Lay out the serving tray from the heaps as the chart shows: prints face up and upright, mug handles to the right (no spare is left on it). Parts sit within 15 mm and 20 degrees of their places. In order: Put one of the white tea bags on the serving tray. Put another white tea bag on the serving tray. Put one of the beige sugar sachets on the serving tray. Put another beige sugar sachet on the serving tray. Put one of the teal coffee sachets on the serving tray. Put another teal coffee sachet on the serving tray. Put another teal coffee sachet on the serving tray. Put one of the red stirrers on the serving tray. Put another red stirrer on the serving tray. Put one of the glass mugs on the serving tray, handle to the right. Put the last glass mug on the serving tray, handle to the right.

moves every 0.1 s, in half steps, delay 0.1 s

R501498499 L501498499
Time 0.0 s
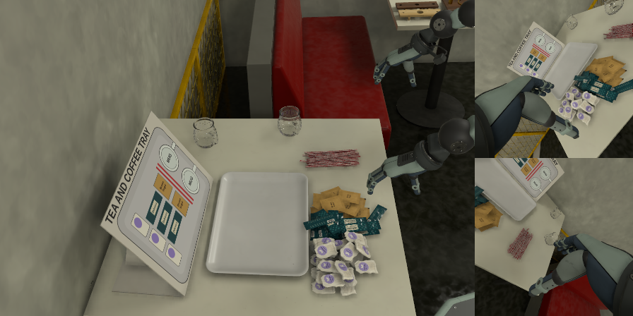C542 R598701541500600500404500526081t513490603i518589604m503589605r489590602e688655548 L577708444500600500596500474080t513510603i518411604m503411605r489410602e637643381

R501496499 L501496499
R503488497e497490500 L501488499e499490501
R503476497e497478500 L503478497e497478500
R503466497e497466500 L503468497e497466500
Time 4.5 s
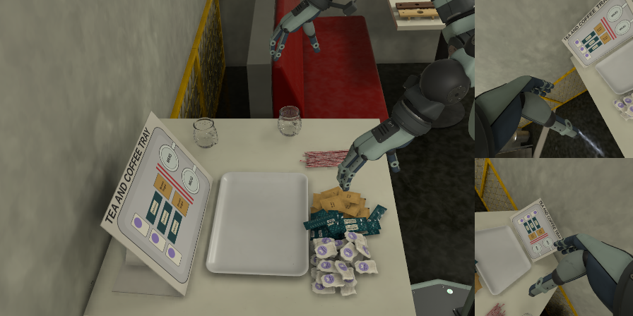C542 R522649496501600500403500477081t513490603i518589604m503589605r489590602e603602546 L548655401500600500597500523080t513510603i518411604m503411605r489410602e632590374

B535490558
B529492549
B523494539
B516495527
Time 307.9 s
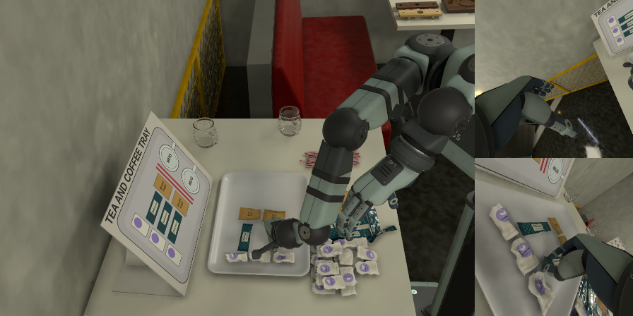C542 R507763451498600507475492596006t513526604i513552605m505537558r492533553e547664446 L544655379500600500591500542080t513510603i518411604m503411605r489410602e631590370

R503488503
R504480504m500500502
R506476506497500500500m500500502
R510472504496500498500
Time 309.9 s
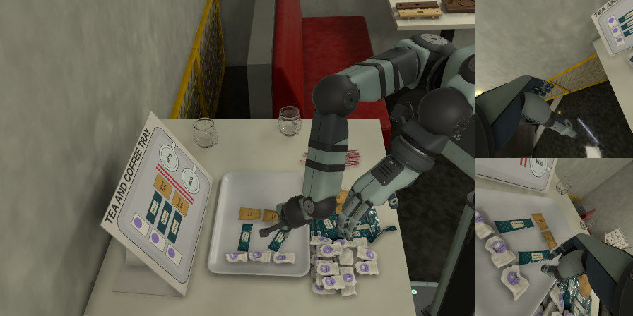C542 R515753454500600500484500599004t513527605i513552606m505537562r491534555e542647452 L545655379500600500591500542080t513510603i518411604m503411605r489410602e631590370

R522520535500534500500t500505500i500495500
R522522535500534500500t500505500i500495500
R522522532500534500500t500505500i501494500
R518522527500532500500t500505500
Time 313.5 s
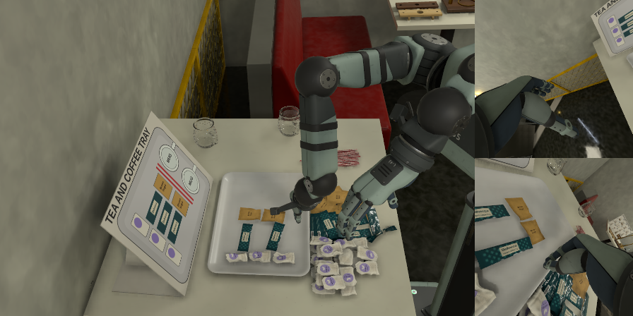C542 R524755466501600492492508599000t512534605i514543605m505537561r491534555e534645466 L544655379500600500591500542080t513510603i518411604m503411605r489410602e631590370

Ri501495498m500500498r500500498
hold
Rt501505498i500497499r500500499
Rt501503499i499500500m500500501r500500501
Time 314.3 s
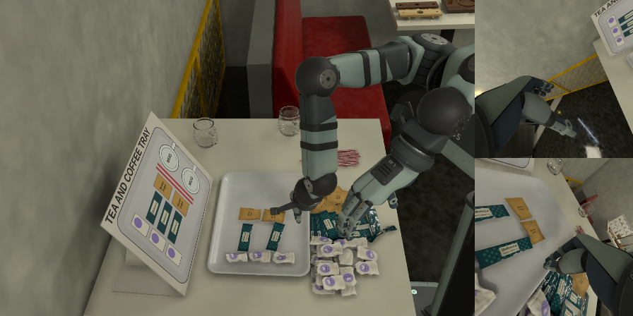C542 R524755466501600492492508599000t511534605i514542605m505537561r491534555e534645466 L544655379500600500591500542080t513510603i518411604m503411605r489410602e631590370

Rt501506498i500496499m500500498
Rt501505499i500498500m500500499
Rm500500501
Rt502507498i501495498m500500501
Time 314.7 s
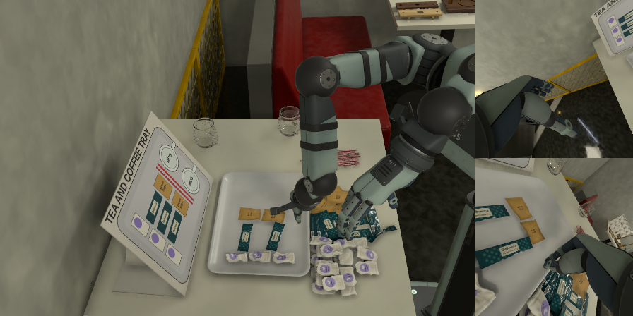C542 R524755466501600492492508599000t511534605i514543605m505537560r491534553e534645466 L544655379500600500591500542080t513510603i518411604m503411605r489410602e631590370

Rt502506498i501497499
Rt501504499i500499500
Rt502503499m500500501r500500501
Rt501503499
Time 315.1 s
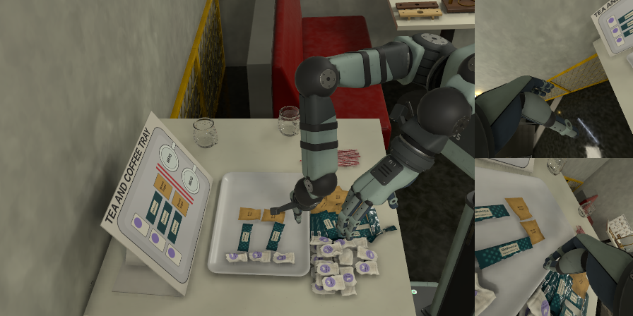C542 R524755466501600492492508599000t511534605i514542605m505537561r491534553e534645466 L544655379500600500591500542080t513510603i518411604m503411605r489410602e631590370

Rt502507498i501495499
Rt502508498i501494498m500500499r500500499
Rt502509498m500500498
Ri501494498m500500497r500500498
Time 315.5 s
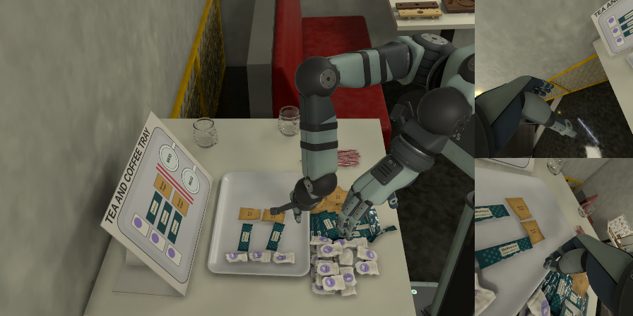C542 R524755466501600492492508599000t512535605i514543605m505537561r491534554e534645466 L544655379500600500591500542080t513510603i518411604m503411605r489410602e631590370

Rt502507498i501494498
Rt502505498i501495498m500500499
Rt501505498m500500501
Rt501506498i500494498r500500501
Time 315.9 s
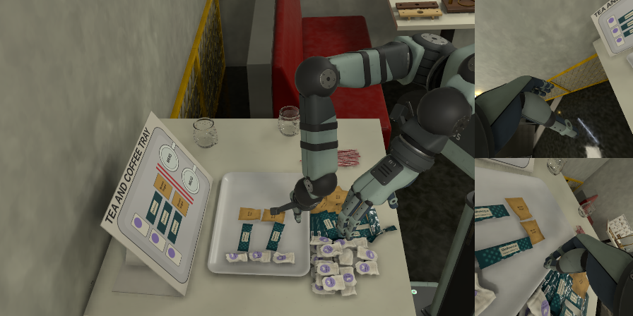C542 R524755466501600492492508599000t512535605i514543606m505537559r491534552e534645466 L544655379500600500591500542080t513510603i518411604m503411605r489410602e631590370

Rt502509497i501491497m500500499r500500499
Rt502510497m500500497r500501498
Rt502507498i501494498
Rt502506498m500500499r500500499
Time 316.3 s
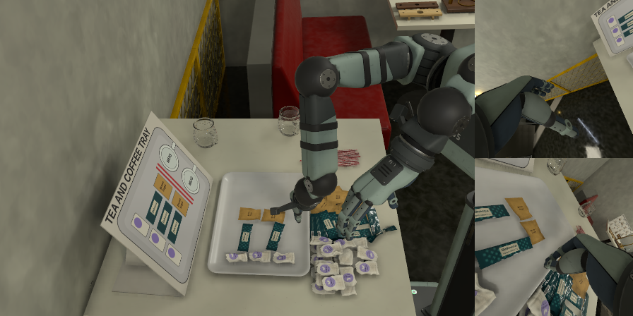C542 R524755466501600492492508599000t511535605i514542605m505537558r491535551e534645466 L544655379500600500591500542080t513510603i518411604m503411605r489410602e631590370

Rt502505499i501497499m500500502r500500501
Rt502505499m500500503r500499502
Rm500500503r500500503
Rt502504499i500499500m500500502
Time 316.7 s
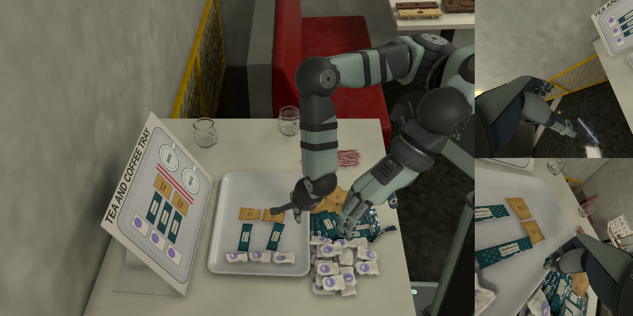C542 R524755466501600492492508599000t511534605i515542605m505537559r491534552e534645466 L544655379500600500591500542080t513510603i518411604m503411605r489410602e631590370

Rt501504499m500500502r500500502
Rm500500502
Rt501507498i500495499m500500501
hold
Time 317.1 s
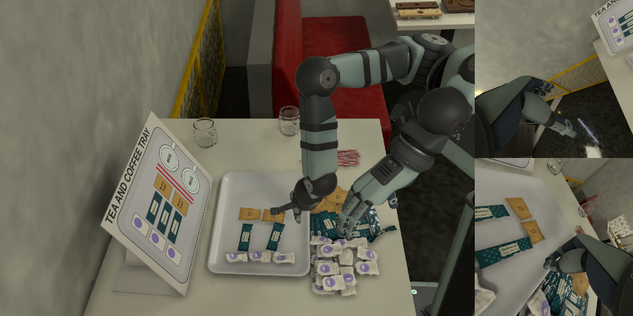C542 R524755466501600492492508599000t511534605i514543606m505537561r491534554e534645466 L544655379500600500591500542080t513510603i518411604m503411605r489410602e631590370

Rm500500499r500500499
Rt502508498i501493498m500500498
Rt502508497r500500498
R511498509497498500500t502505498i501495498r500500499
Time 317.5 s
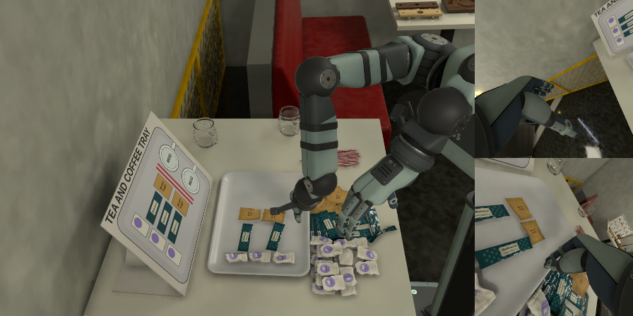C542 R524755466501600492492508599000t511535605i514543606m505537560r491534554e534645466 L544655379500600500591500542080t513510603i518411604m503411605r489410602e631590370

R526496519494494500500t502497499i500503500m500500501r500500501
R546492537493488498500t502490500i499510500m500500502r500500502
R565490551490482498500t501489500i498511500m500500503r500500503
R568494554489482500500i499509500m500500502
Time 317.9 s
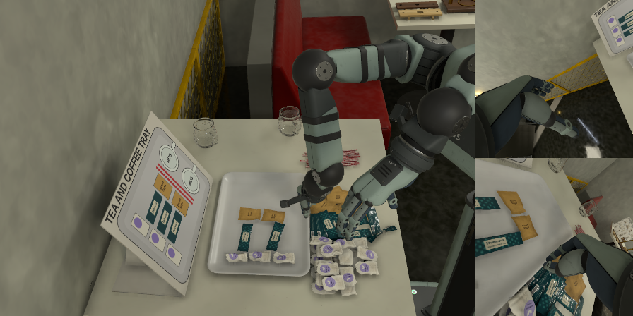C542 R531754472502599488485512598000t513531605i514548605m505537561r491534554e533642469 L544655379500600500591500542080t513510603i518411604m503411605r489410602e631590370

R561500547490484498500
R542510532493490498500
R521522516
R508520506
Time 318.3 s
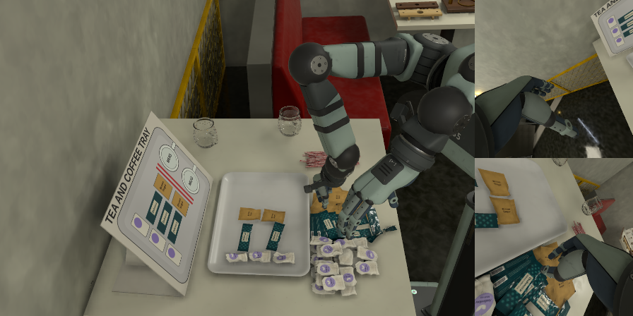C542 R543755480504598482476519595009t512524605i513554605m505537563r491534556e531642474 L545655380500600500591500542080t513510603i518411604m503411605r489410602e631590370

R503510503
R501502501500498500500
R503500500
R503500500500500500500
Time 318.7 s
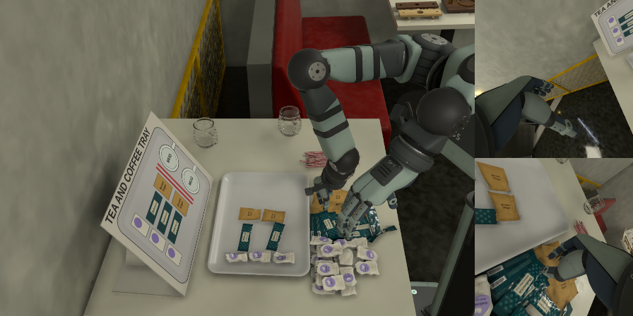C542 R543758480505598482475519595009t512524605i513554605m505537563r491534556e531644474 L544655379500600500591500542080t513510603i518411604m503411605r489410602e631590370

hold
hold
hold
hold
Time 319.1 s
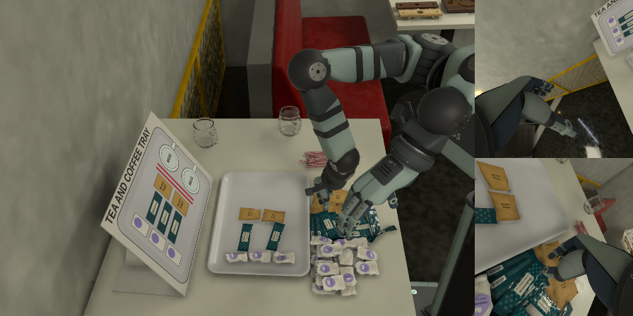C542 R543758480505598482475519595009t512524605i513554605m505537563r491534556e531645474 L544655379500600500591500542080t513510603i518411604m503411605r489410602e631590370

hold
hold
hold
hold
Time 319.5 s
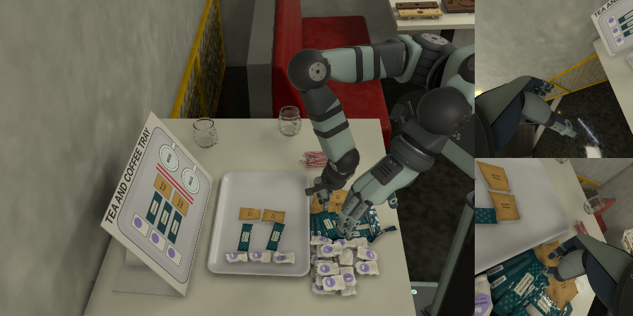C542 R543758480505598482475519595009t512524605i513554605m505537563r491534556e531645474 L544655379500600500591500542080t513510603i518411604m503411605r489410602e631590370

hold
hold
hold
hold
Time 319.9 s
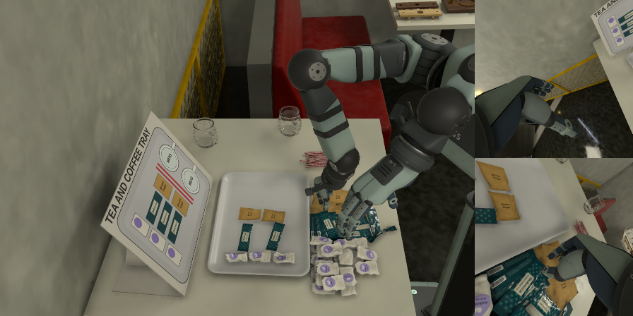C542 R543758480505598482475519595009t512524605i513554605m505537563r491534556e531645474 L544655379500600500591500542080t513510603i518411604m503411605r489410602e631590370

hold
hold
hold
hold
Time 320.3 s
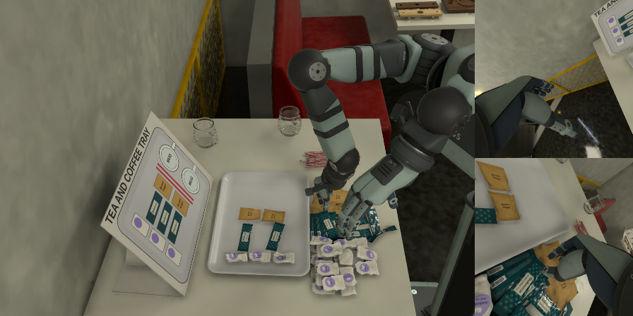C542 R543758480505598482475519595009t512524605i513554605m505537563r491534556e531645474 L544655379500600500591500542080t513510603i518411604m503411605r489410602e631590370

R501500499
R501508499499500499500
R500516500496500498500
R500518500
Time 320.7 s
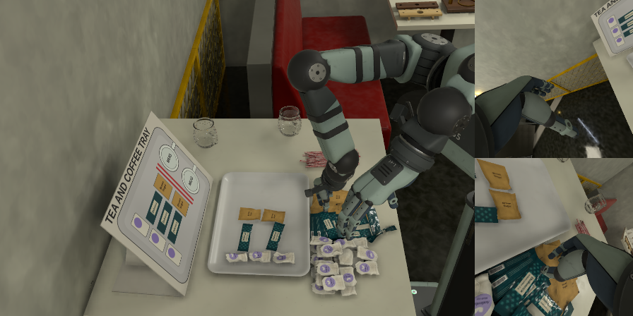C542 R543759480505598481476520595009t512524605i513554605m505537563r491534556e531645474 L544655379500600500591500542080t513510603i518411604m503411605r489410602e631590370

R500514500497500500500
R501512499
R501510499t500503500i500498500
R503504497494500500500t500504499
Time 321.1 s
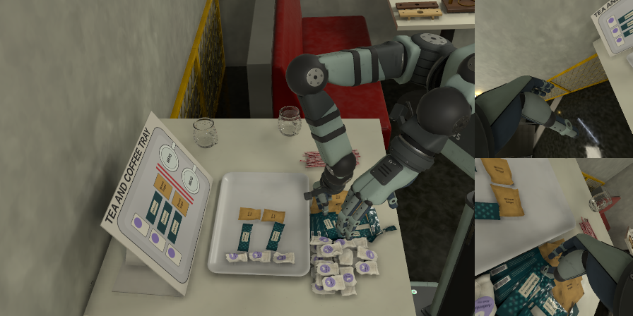C542 R543762479506598479476522595009t512524605i513554605m505537563r491534556e530648475 L544655379500600500591500542080t513510603i518411604m503411605r489410602e631590370

R503500497490500498500t501508498i501494498m500500498r500500498
Rt500502500i500498500m500500499r500499500
R503498500500500500500t500503499i500497499
R503496497510500502500t500498501i499502501m500500501r500500501
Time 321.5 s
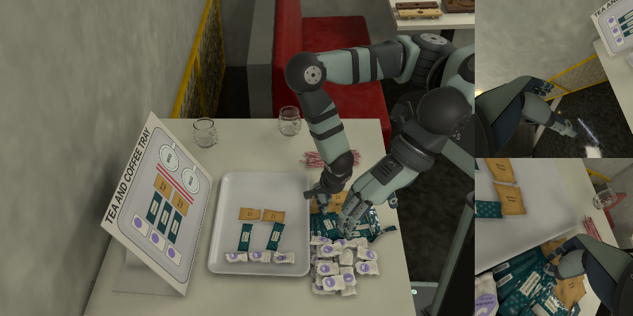C542 R543763479506597475476526594002t513529604i513550605m505537561r491534555e529648477 L544655380500600500591500542080t513510603i518411604m503411605r489410602e631590370

R503496494520500506500t500502501i500498501
R504496493527500508500t500499500i500500501
R506496492530500508500t500506498i501493498m500500499r500500498
R504494490530500508500t500502500i500497500m500500501r500500499
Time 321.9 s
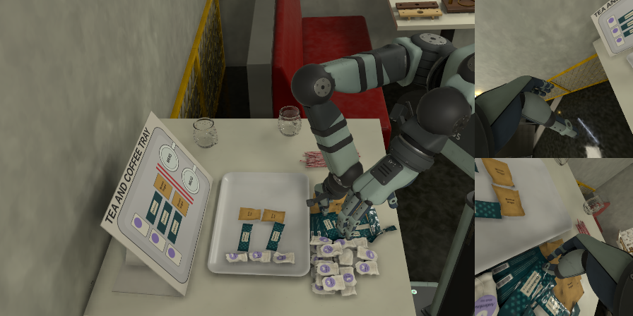C542 R543762478503600491475510596001t513529604i513550606m505537562r491534556e532650468 L544655379500600500591500542080t513510603i518411604m503411605r489410602e631590370

R504496493527500508500t500503500i501495500
R504496496517500506500t500501501i500498501m500500501r500500501
Rt500503500i501495499
Rt500503500i501495499
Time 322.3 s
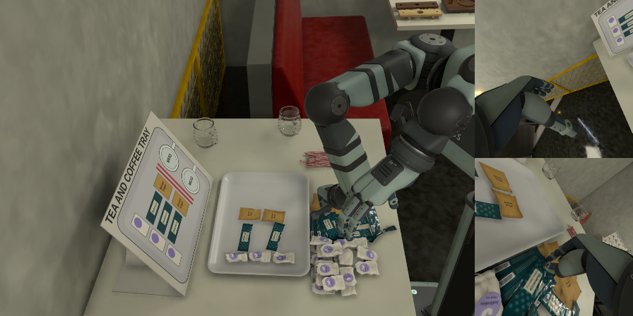C542 R544761477498600507475493597000t513533604i514545606m505537563r491534555e538655456 L545655379500600500591500542080t513510603i518411604m503411605r489410602e631590370

R500500503500500500500t500504500i500497499
Rt500503499i500497499m500500499
Rt501508497i501492497m500500498r500500498
Rt501512495i502488495m500500497
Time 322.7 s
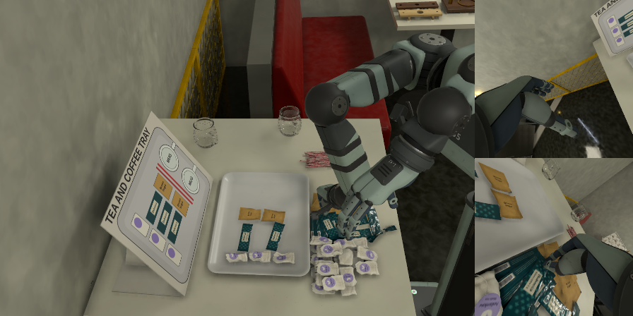C542 R543761477498600507475493597000t513534605i514543605m505537562r491534555e538655456 L544655379500600500591500542080t513510603i518411604m503411605r489410602e631590370

Rt501511496r500500497
R501498501m500500497
Rm500500497r500500498
Rr500500498
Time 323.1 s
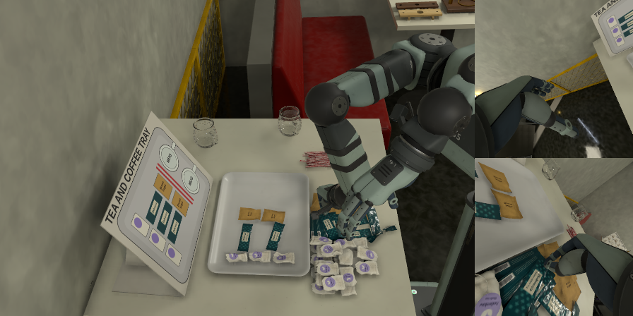C542 R543761477498600507475493597000t512535604i514542605m505537559r491534552e538655456 L544655379500600500591500542080t513510603i518411604m503411605r489410602e631590370

Rm500500497r500500498
Rr500500498
Rm500500497r500500498
Rr500501498
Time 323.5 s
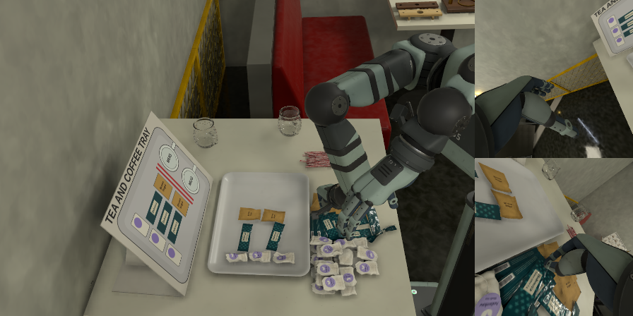C542 R543761477498600507475493597000t512535604i514542605m505537556r491534550e538655456 L544655379500600500591500542080t513510603i518411604m503411605r489410602e631590370

Rm500500498r500501498
Rm500501498r500501498
hold
R501496501496500498500t502509497i502491497m500501500
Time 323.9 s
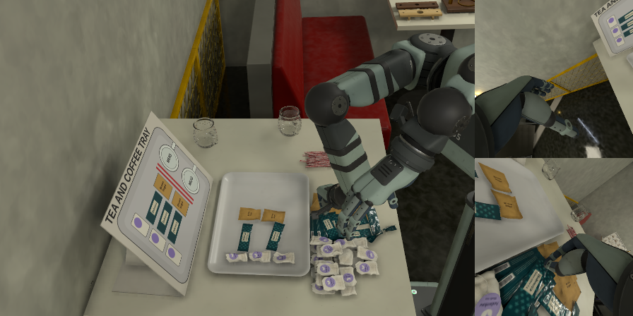C542 R543761477498600507475493597000t512535604i514542605m505537553r491535548e538655456 L544655379500600500591500542080t513510603i518411604m503411605r489410602e631590370

R501490501489500497500t501501499i500499499m500499504r500499503
R500488506482500495500t501492500i499509500m500498507r500499507
R498492510476500492500t500489500i498512500m500500506
R500496511472500491500m500500505r500500505
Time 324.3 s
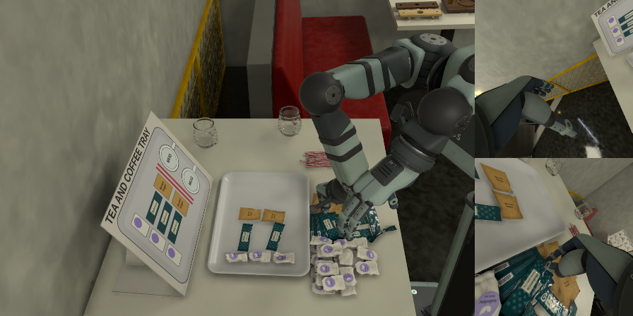C542 R543760477501600497475503597000t513532604i514546605m505536558r491534552e536651460 L545655379500600500591500542080t513510603i518411604m503411605r489410602e631590370

R500498511470500492500m500500504
R498498510472500494500m500500502
R500498508475500494500m500500501r500500501
R500498506482500495500
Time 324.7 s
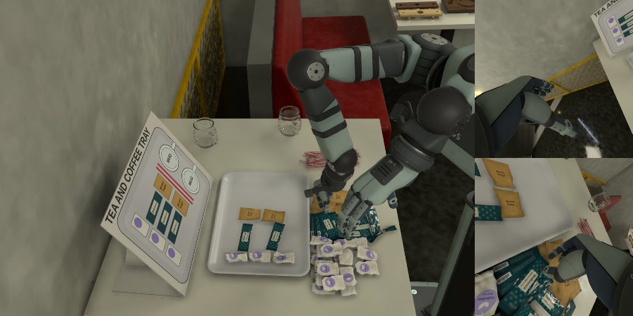C542 R543759479506597476476525594009t513524604i513554605m505537562r491534555e530645475 L544655380500600500591500542080t513510603i518411604m503411605r489410602e631590370

R501500501
hold
R503500500
R501500501
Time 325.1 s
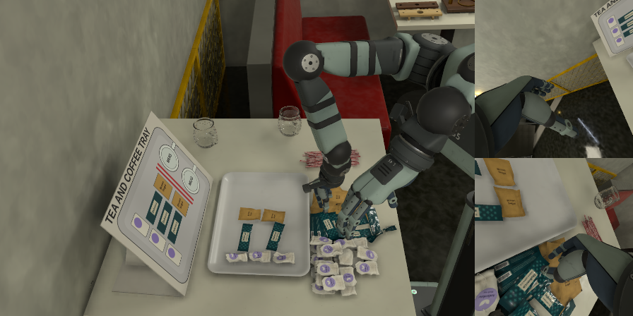C542 R543759479508595470476531592009t513524604i513555605m505537562r491534556e529644482 L544655380500600500591500542080t513510603i518411604m503411605r489410602e631590370

hold
hold
hold
hold
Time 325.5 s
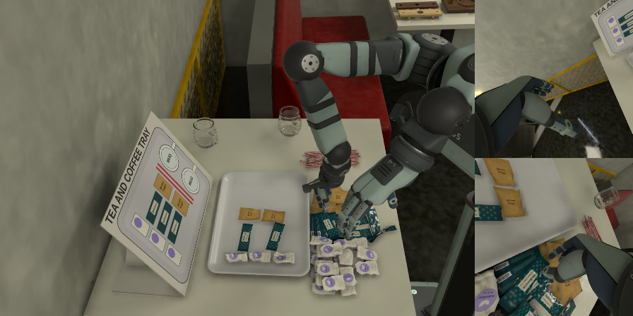C542 R543759479508595470476531592009t513524604i513555605m505537562r491534556e529644482 L544655380500600500591500542080t513510603i518411604m503411605r489410602e631590370

hold
hold
hold
hold
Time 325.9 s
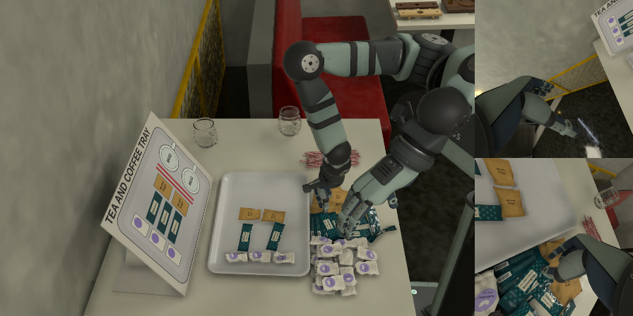C542 R543759479508595470476531592009t513524604i513555605m505537562r491534556e529644482 L544655379500600500591500542080t513510603i518411604m503411605r489410602e631590370

hold
hold
hold
hold
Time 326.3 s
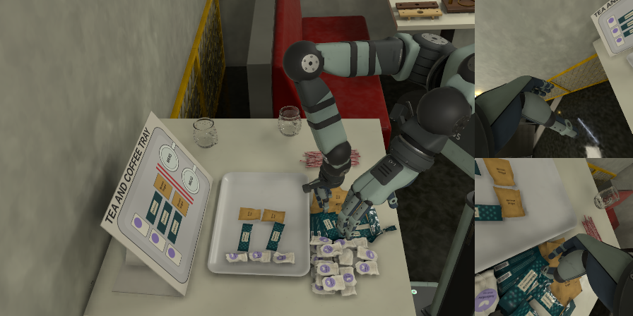C542 R543759479508595470476531592009t513524604i513555605m505537562r491534556e529644482 L544655379500600500591500542080t513510603i518411604m503411605r489410602e631590370

hold
hold
hold
hold
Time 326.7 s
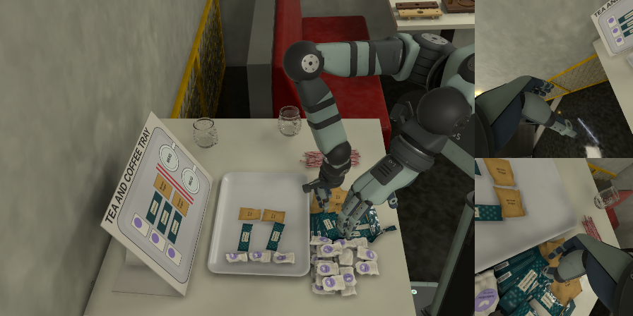C542 R543759479508595470476531592009t513524604i513555605m505537562r491534556e529644482 L544655379500600500591500542080t513510603i518411604m503411605r489410602e631590370

hold
hold
hold
hold
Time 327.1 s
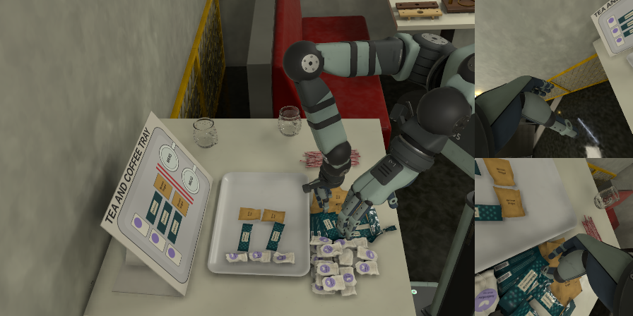C542 R543759479508595470476531592009t513524604i513555605m505537562r491534556e529644482 L544655379500600500591500542080t513510603i518411604m503411605r489410602e631590370

hold
hold
hold
hold
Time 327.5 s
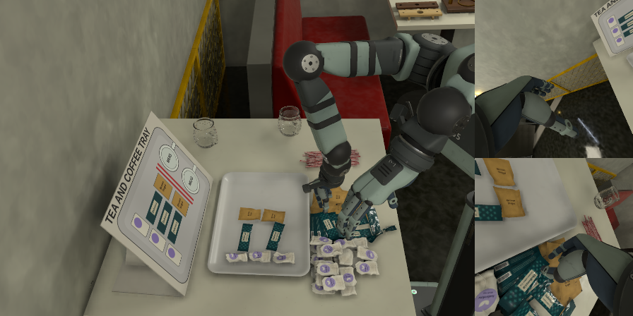C542 R543759479508595470476531592009t513524604i513555605m505537562r491534556e529644482 L544655379500600500591500542080t513510603i518411604m503411605r489410602e631590370

hold
hold
hold
hold
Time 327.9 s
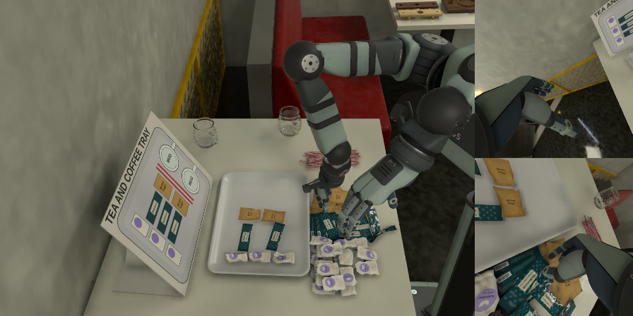C542 R543759479508595470476531592009t513524604i513555605m505537562r491534556e529644482 L544655379500600500591500542080t513510603i518411604m503411605r489410602e631590370

hold
hold
hold
hold
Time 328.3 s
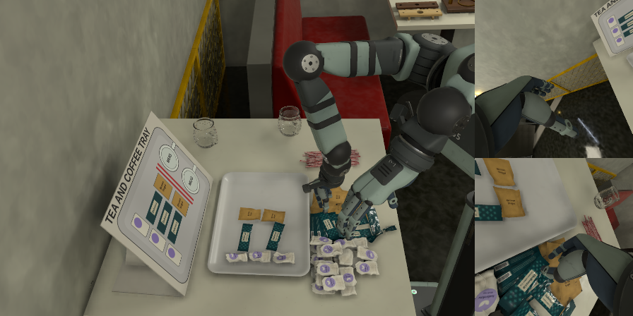C542 R543759479508595470476531592009t513524604i513555605m505537562r491534556e529644482 L544655379500600500591500542080t513510603i518411604m503411605r489410602e631590370

hold
hold
hold
hold
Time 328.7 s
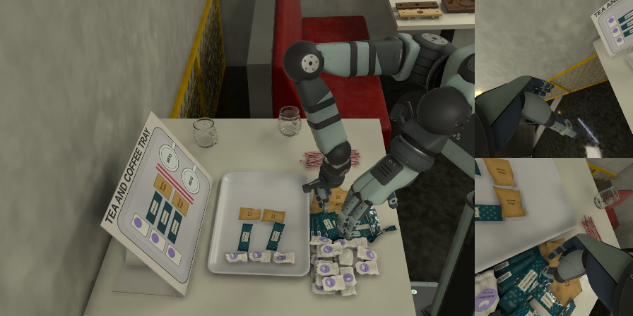C542 R543759479508595470476531592009t513524604i513555605m505537562r491534556e529644482 L544655379500600500591500542080t513510603i518411604m503411605r489410602e631590370

hold
hold
hold
hold
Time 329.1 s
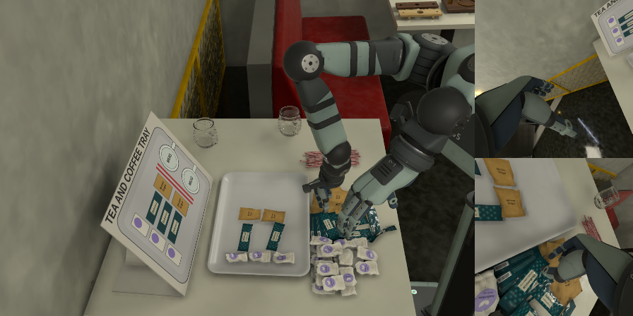C542 R543759479508595470476531592009t513524604i513555605m505537562r491534556e529644482 L544655379500600500591500542080t513510603i518411604m503411605r489410602e631590370

hold
hold
hold
hold
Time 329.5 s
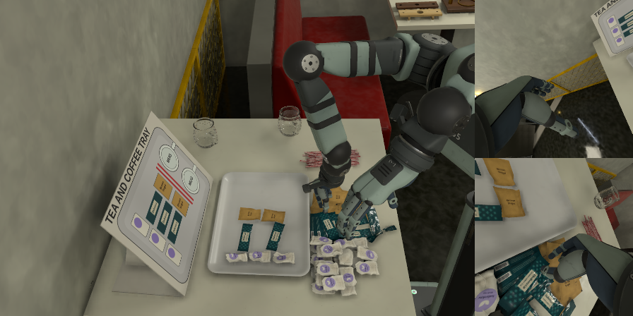C542 R543759479508595470476531592009t513524604i513555605m505537562r491534556e529644482 L544655379500600500591500542080t513510603i518411604m503411605r489410602e631590370

hold
hold
hold
R503504500507500502500t500498501i500502500
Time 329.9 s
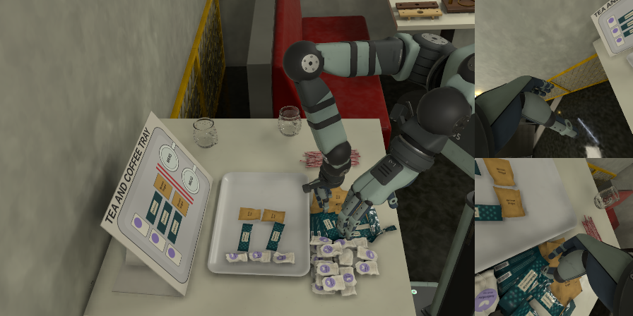C542 R543759479508595470476531592009t513524604i513555605m505537562r491534556e529644482 L544655379500600500591500542080t513510603i518411604m503411605r489410602e631590370

R503510500511500503500
R501512499508500503500t500498500
R501508499t500502500i500499500
R503506500496500498500
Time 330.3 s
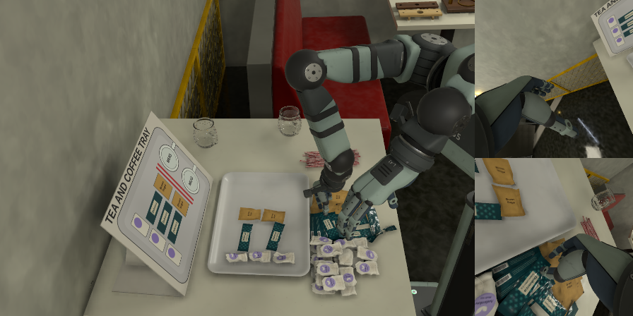C542 R543762479506597476476525594012t512522605i513556605m505537562r491534556e530647477 L544655379500600500591500542080t513510603i518411604m503411605r489410602e631590370

R503502500490500498500
R503500500492500500500
hold
hold
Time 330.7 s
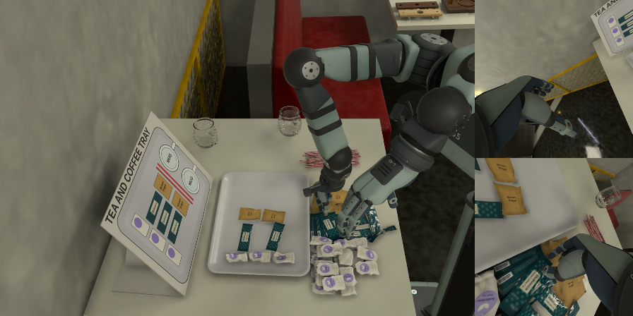C542 R543762479507595471476530592009t513524605i513555605m505537562r491534556e529647479 L544655380500600500591500542080t513510603i518411604m503411605r489410602e631590370

hold
hold
R501498499496500498500t500501500i500499500
Rt500506499i500495499m500500499r500500499
